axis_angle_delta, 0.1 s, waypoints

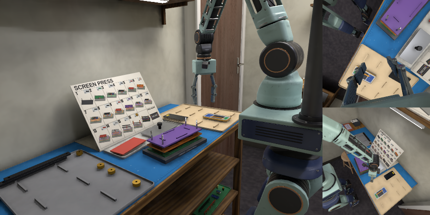R 379 -149 151, 0 1 -100, 69 73 0, 75. Base. Camera -134 818 430, 60 -75 -28, -79 -61 -5

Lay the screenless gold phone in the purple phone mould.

position: -0.3 -5.5 0.0; rotation: -0.05 -0.01 1.00 10.0
base: 0.0 0.0 0.0
